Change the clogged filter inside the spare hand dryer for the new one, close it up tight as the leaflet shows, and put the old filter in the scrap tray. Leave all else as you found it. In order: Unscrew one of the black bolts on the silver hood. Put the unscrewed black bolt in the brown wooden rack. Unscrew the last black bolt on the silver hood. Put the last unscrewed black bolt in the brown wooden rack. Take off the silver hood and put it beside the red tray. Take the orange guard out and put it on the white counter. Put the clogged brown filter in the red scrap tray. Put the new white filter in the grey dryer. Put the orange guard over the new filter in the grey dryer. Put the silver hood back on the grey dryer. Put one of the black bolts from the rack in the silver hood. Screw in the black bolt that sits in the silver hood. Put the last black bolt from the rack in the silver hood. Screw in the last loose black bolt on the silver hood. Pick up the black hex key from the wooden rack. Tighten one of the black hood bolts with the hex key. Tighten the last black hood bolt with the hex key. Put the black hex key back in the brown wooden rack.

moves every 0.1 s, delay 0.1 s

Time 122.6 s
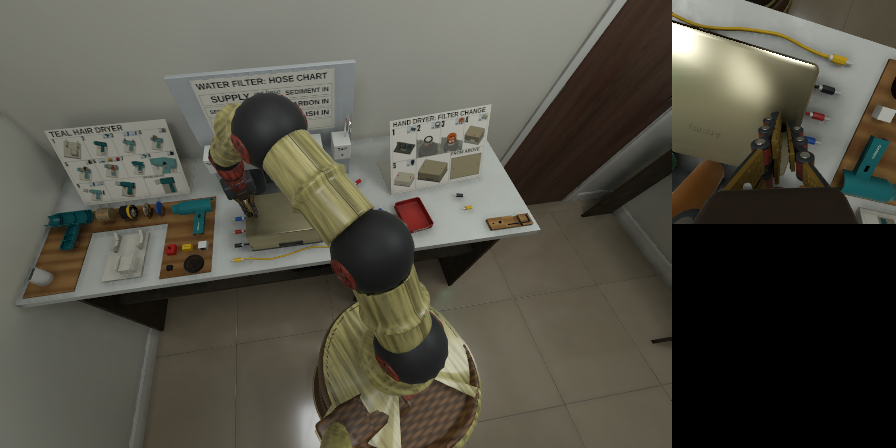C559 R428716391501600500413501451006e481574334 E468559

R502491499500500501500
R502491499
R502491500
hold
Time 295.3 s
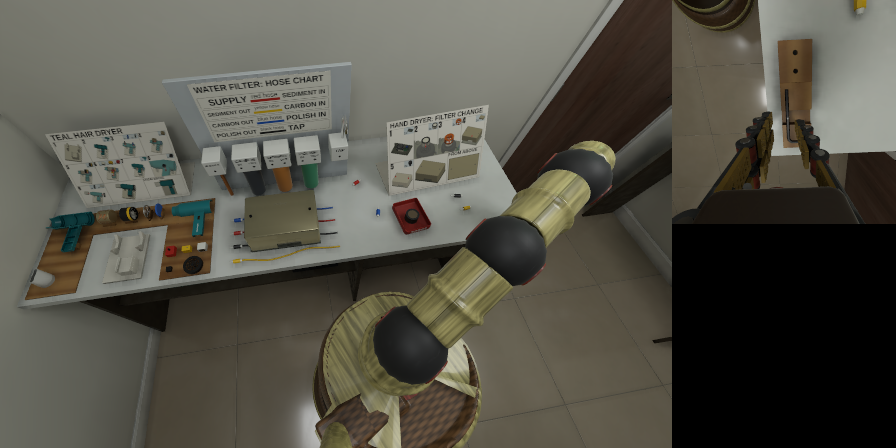C559 R680733400500600499483501599030e613606340 E468559

R500514498
R500517499
R500517499
R499513499
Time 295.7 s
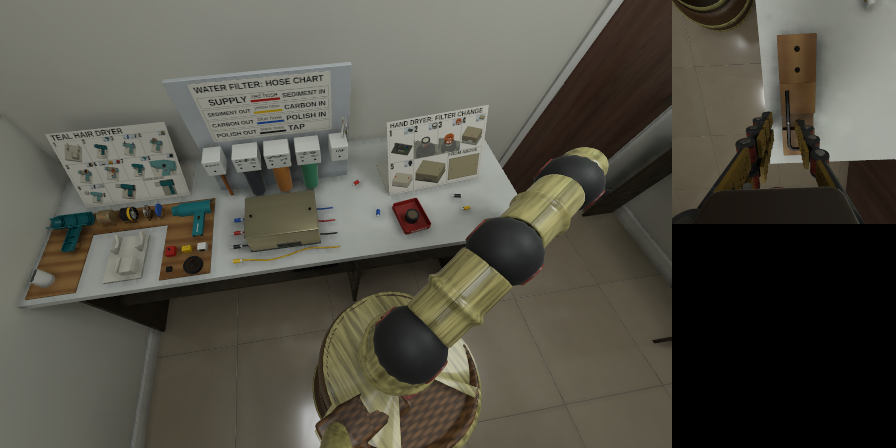C559 R681740400499600499483501599030e614611341 E468559

R499508498
R499504498
R500501498
hold
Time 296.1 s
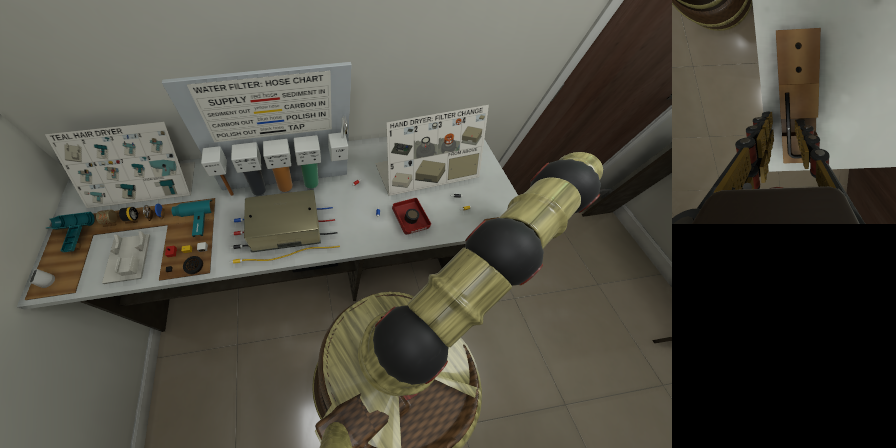C559 R681744400500600499483501599030e615614341 E468559

hold
R499498499501500500470
hold
R499499498
hold
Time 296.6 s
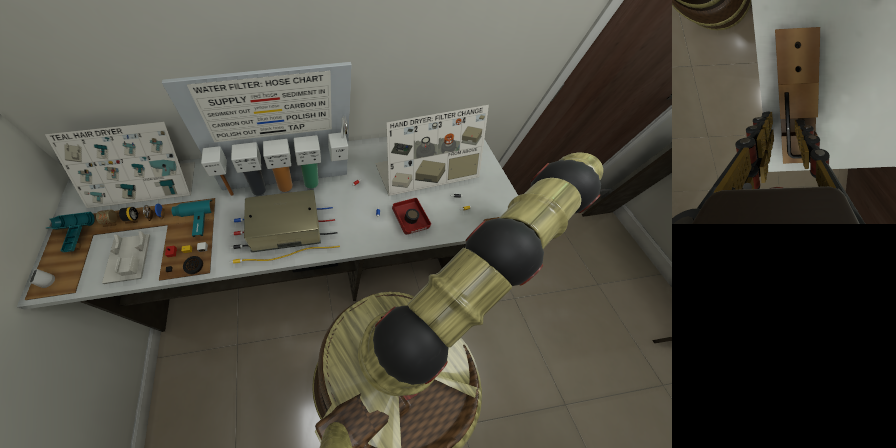C559 R681744400500600500483500599030e615614341 E468559

hold
R500498498
hold
hold
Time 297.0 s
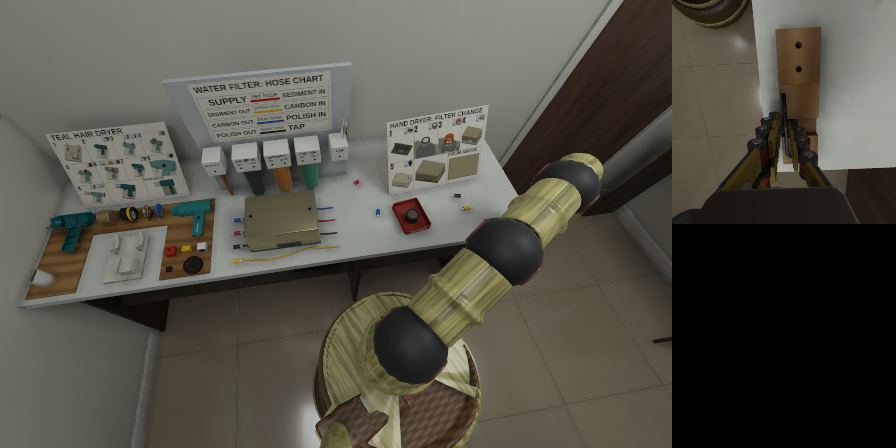C559 R681744400500600500483500599011e615615341 E468559

hold
hold
hold
hold
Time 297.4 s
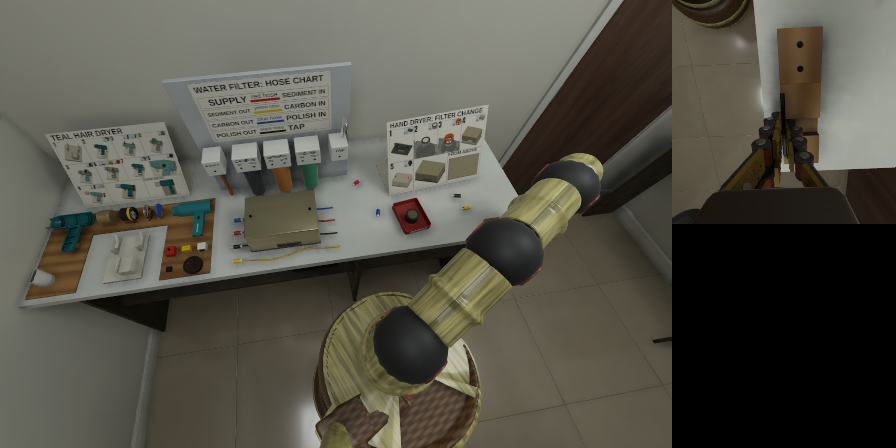C559 R681744400500600500483500599004e615615341 E468559

R499498499500500500500
hold
R499499499
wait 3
R500497497498500500500
R501496493495500499500
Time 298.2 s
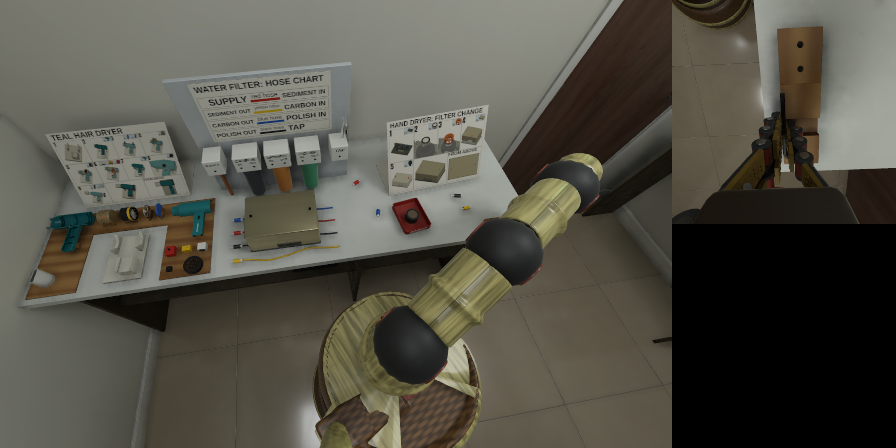C559 R681744400500600499483501599004e615615342 E468559

R501494488491500498500
R501493485487500498500
R502495483484500498500
R501498483482500497500
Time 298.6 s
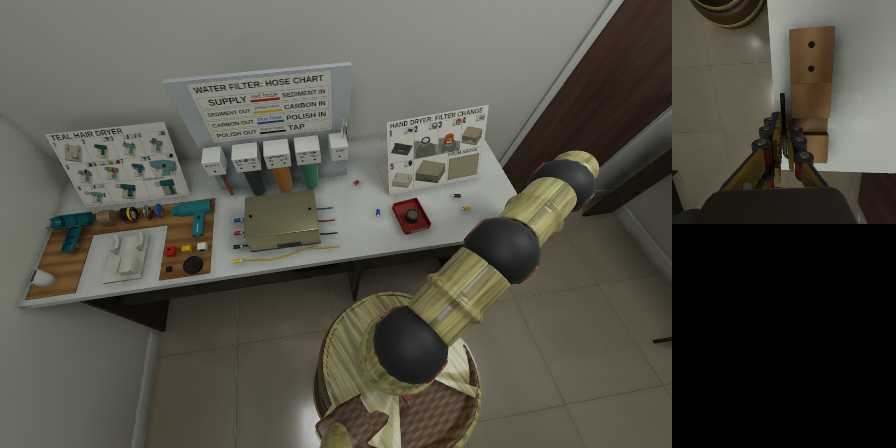C559 R682743396502599487483513598004e614616344 E468559

R501499488482500497500
R500499492482500497500
R499501496483500497500
R499500500485500497500
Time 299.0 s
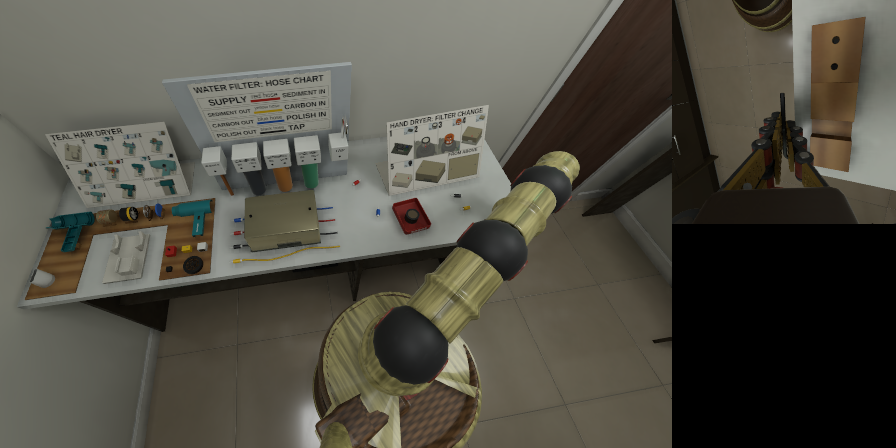C559 R683742391505594466484535593004e612629350 E468559

R498499501488500498500
R497498500493500499500
R497496500500500499500
R497493501506499500500
